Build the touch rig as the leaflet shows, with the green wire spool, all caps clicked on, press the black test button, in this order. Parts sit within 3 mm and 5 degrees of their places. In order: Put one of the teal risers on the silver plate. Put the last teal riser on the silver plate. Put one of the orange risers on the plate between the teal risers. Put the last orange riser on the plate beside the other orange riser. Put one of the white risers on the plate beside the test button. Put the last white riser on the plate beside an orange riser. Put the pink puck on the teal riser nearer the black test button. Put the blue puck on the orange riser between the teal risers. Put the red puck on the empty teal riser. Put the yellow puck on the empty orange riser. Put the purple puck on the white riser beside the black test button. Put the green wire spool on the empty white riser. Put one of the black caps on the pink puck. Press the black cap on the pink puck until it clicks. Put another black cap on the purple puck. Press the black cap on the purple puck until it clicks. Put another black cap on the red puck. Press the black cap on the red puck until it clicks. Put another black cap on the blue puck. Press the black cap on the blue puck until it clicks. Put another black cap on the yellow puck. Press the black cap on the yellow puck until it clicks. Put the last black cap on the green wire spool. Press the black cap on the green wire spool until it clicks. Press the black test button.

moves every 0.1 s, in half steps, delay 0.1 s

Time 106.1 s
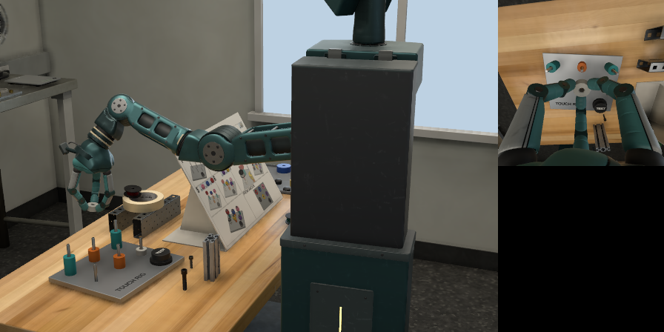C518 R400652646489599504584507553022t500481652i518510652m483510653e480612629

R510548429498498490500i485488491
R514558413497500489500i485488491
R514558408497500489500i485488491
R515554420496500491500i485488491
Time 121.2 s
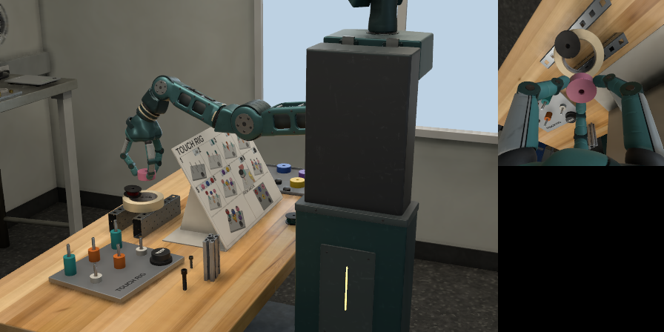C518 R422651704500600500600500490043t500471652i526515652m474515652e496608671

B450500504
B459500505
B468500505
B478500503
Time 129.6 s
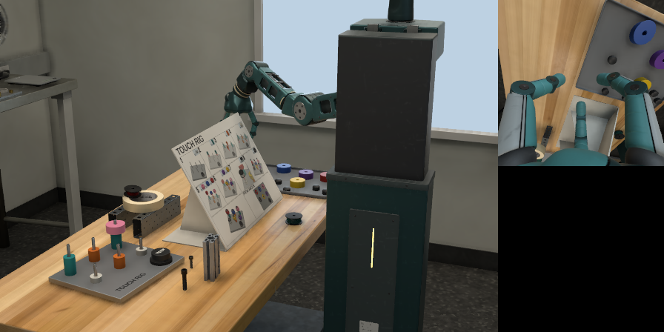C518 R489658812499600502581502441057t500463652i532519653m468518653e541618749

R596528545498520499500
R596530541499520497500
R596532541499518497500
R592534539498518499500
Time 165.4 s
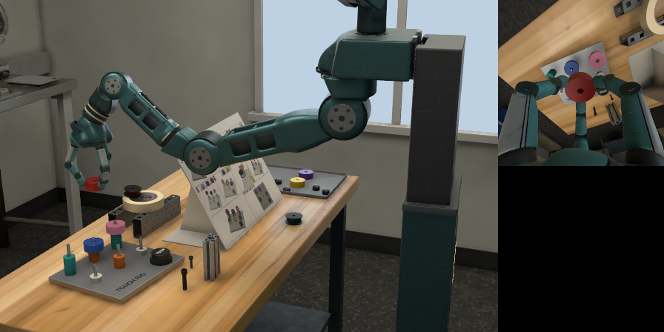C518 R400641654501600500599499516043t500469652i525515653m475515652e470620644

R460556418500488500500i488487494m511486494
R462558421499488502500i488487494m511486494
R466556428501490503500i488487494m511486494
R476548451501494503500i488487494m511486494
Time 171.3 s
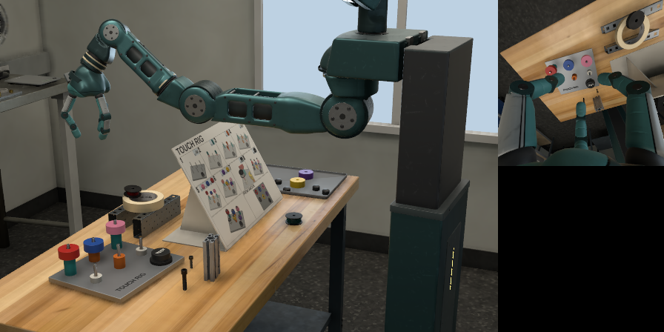C518 R401611670501600500597499522061t500462652i534520652m467519653e468591654

R500500502 B500500429
B500500425
B500500422
R502498500 B500500419
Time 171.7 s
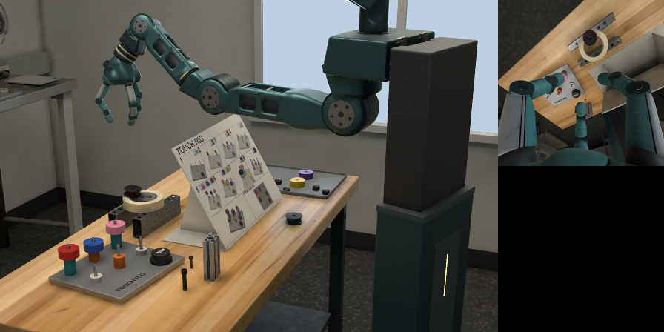C518 R416611705501600500600499501061t500462652i534520652m467519653e478591674

B500500418
B500500417
B500500417
B500500417
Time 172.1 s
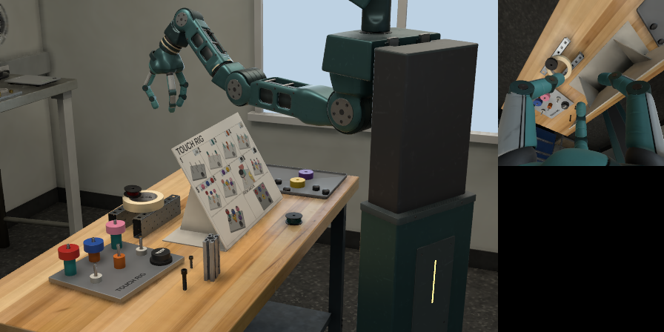C518 R442611740501600500597499476061t500462652i534520652m467519653e494591695

R500500500 B500500418
B500500420
B500500424
B500500427
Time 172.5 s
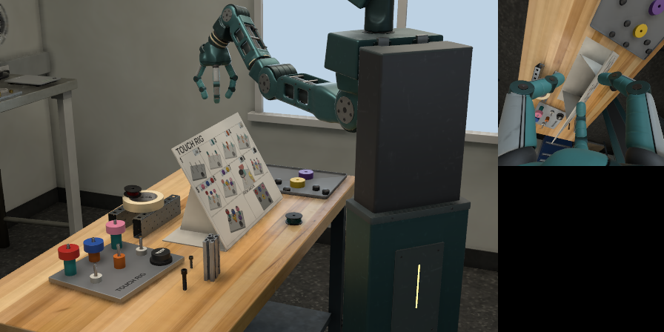C518 R476611767501600499588499453061t500462652i534520652m467519653e515591710

B500500432
R499500498 B500500437
B500500443
B500500448
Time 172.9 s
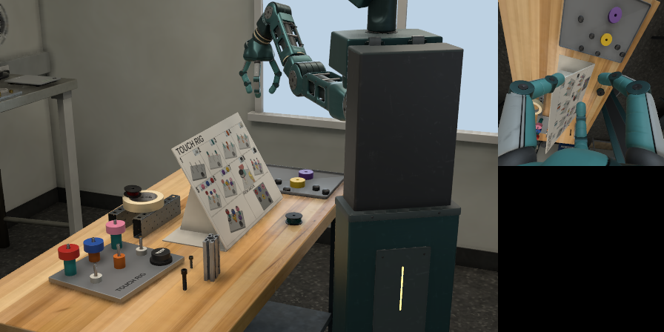C518 R507611782501600499577499436061t500462652i534520652m467519653e535591719

R497500500 B500500455
B500500463
B500500470
B500500478
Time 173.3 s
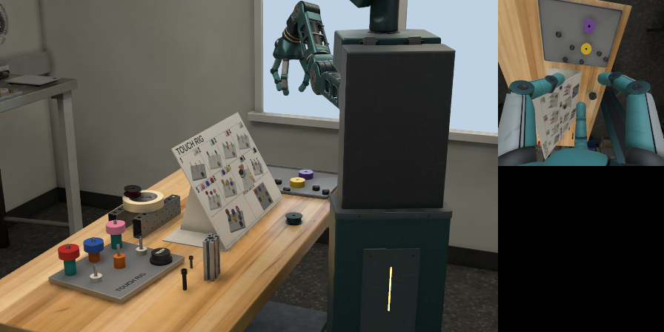C518 R529611788501600499568499427061t500462652i534520652m467519653e550591722

R499500499 B500500486
R496500499 B500500493
hold
hold
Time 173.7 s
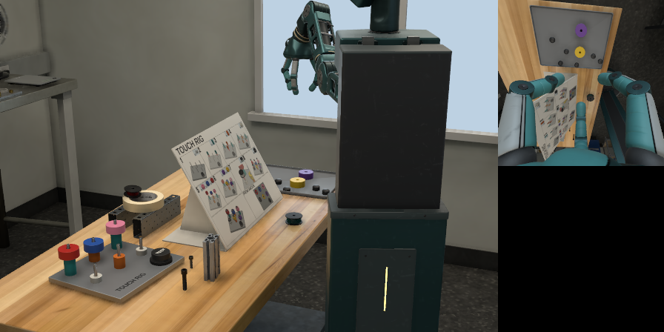C518 R535611789501600499565499424061t500462652i534520652m467519653e554591723

hold
hold
R501518501
R500540503
R499568504
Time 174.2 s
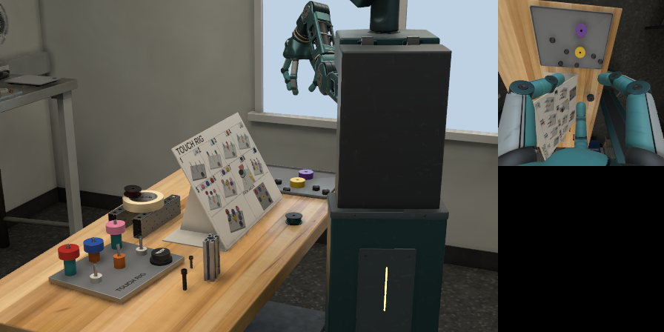C518 R535612790501600499565499424061t500462652i534520652m467519653e554592723

R499586504
R499598501
R500598500500502500500
R500600500
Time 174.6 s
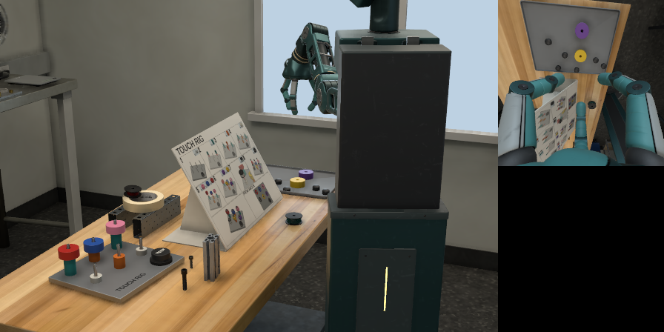C518 R534630790501600499566499424061t500462652i534520652m467519653e554606722

R501600499501502501500
R501600499
R503600500500502500500
R501598501
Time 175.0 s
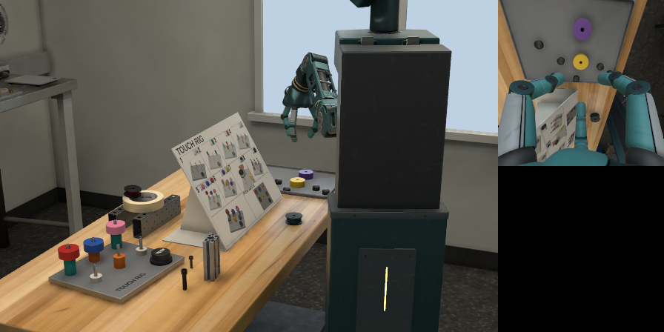C518 R534652790500600500564499424061t500462652i534520652m467519653e555621718

R500590500
R500572497
R500548500
R500524500
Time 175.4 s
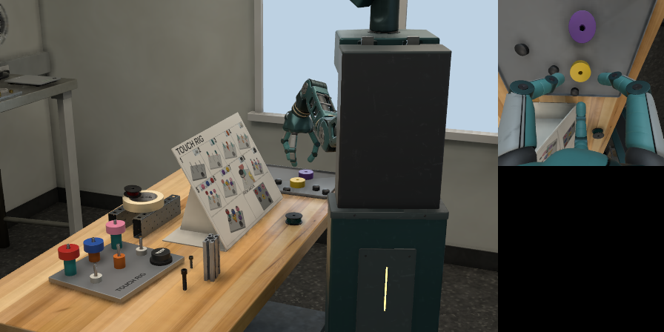C518 R534671790501600499564499423061t500462652i534520652m467519653e556630714

hold
hold
hold
R497520500
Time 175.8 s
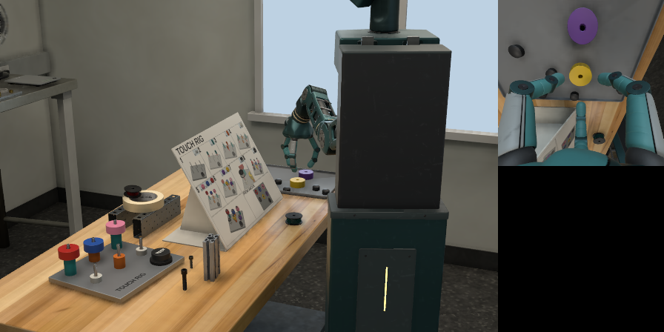C518 R534674790500600499564499423061t500462652i534520652m467519653e556631713

R497542500
R499552499
R500548500t500503500i498499500m503498500
R500538500t500508500i493496500m508496500
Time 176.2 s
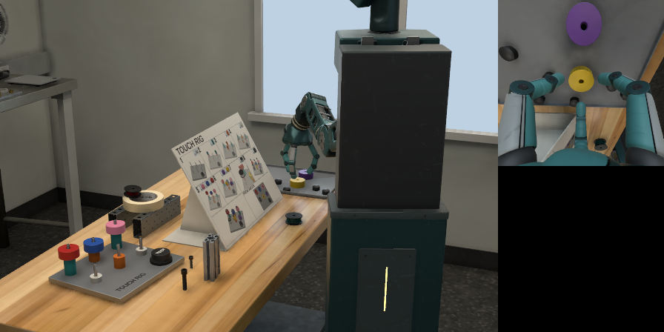C518 R534681790501600499564499423061t500462652i534520652m467519653e556632713

R500526500t500512500i490494500m511494500
R500514500t500512500i490494500m511494500
Rt500503500i496498500m506497500
Rt500504497i494496497m507496496
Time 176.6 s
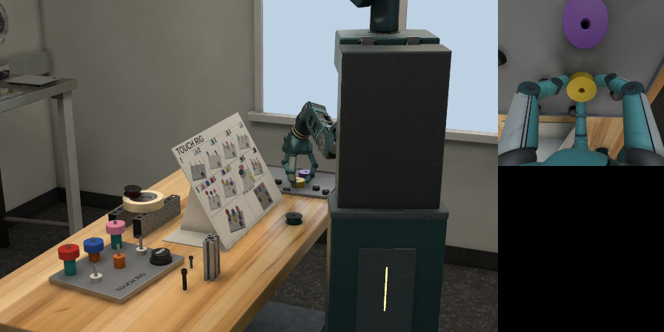C518 R534687790500600499564499423045t500470653i528516653m474515654e556633712

R501506501t500510495i487493494m513492493
Rt500514494i483490492m518490491
hold
Ri484491494
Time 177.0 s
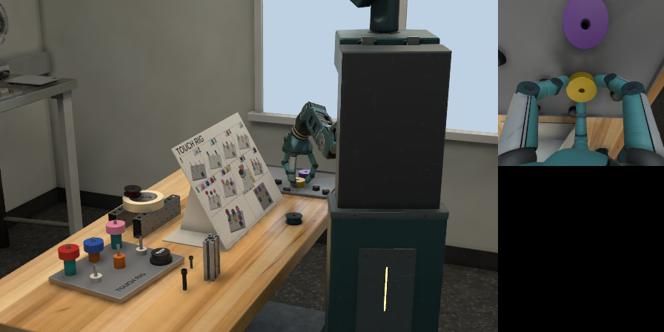C518 R534687790500600499564499423043t500471652i527516652m475515652e556633712

hold
Rm517491493
hold
R501488499
R501466499
R494436495503498500500
R485412484504496501500
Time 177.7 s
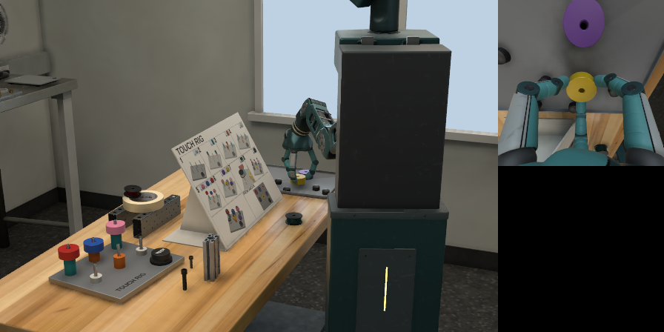C518 R534682790501600499564499423043t500471652i527516652m475515652e556633712

R474402470506494503500
R466402460507492501500
R460406455510488501500
R454410449510486504500
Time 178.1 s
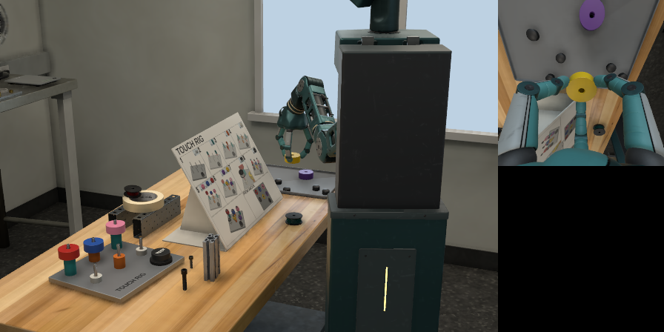C518 R528662783499600506568505427043t500471652i527516652m475515652e554635710

R449414444510486504500
R446418441510486504500
R441424440510484504500
R437428438510482504500
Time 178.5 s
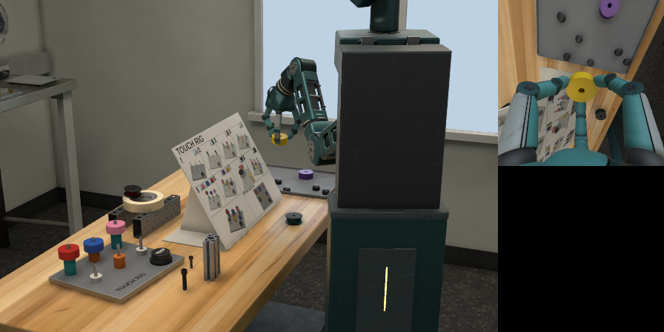C518 R517643772495599515575513435043t500471652i527516652m475515652e548636708

R433432437509482505500
R430436437509484505500
R428440436509482505500
R427444435507482507500
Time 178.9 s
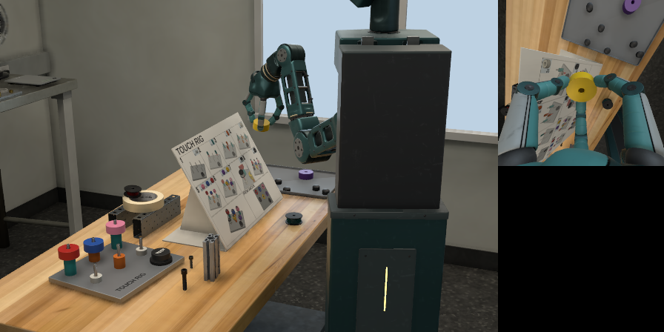C518 R503629758489597522582521447043t500471652i527516652m475515652e538634706

R426448433506482505500
R424452432506482505500
R423460430503482506500
R421464432503482506500
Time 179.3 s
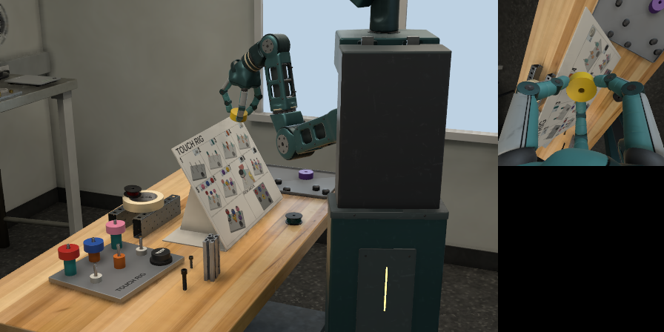C518 R486618744482595525587527459043t500471652i527516652m475515652e527630703

R420470431502480504500
R420474428502482504500
R420482425499482504500
R420486422497482503500
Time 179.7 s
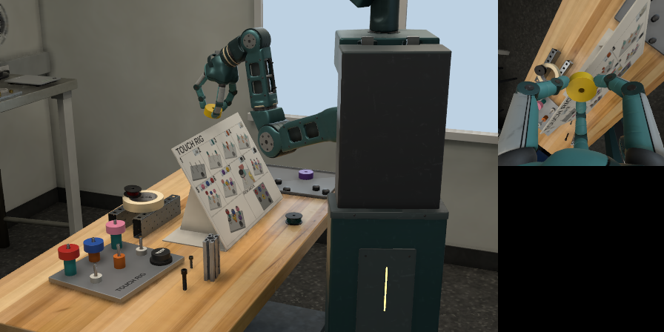C518 R468612728476594523591530472043t500471652i527516652m475514652e515626696

R422494422497482500500
R424502421496482499500
R426508418496482499500
R428512416496482496500
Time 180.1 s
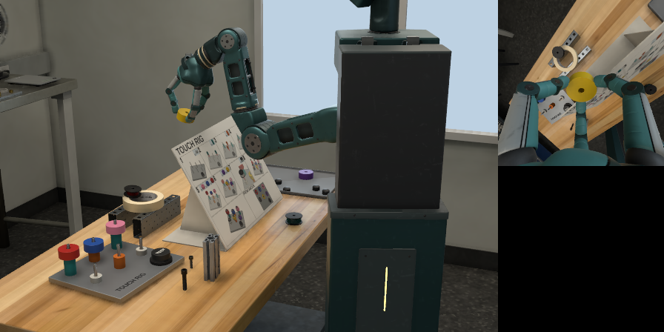C518 R451612711474595517594529484043t500471652i527516652m475514652e504623686

R432520415494484495500
R436526413494484495500
R440532411494482492500i484490493m516491493
R443536411495482490500
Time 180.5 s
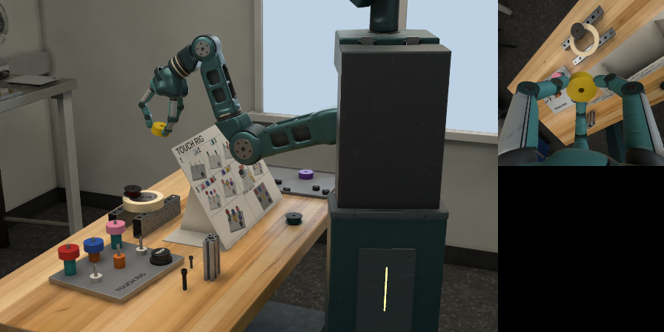C518 R437617692477597510597524495043t500471652i527516652m475514652e497623673

R449542411495482490500
R455550411495484490500
R459554412497484489500
R463558414497482489500
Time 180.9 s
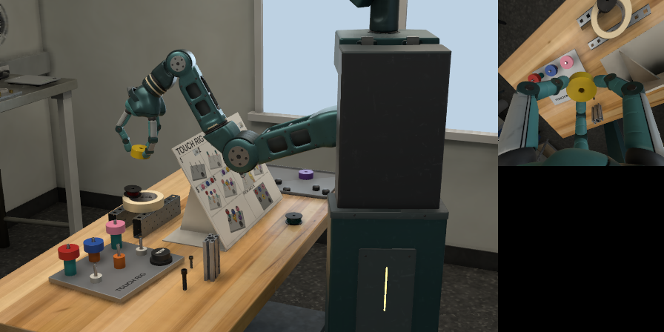C518 R426626672484599504599516507043t500471652i527516652m475514652e492624661

R467562415497482489500
R470568415497484489500
R475572419500484489500
R480576424500484489500i484489493
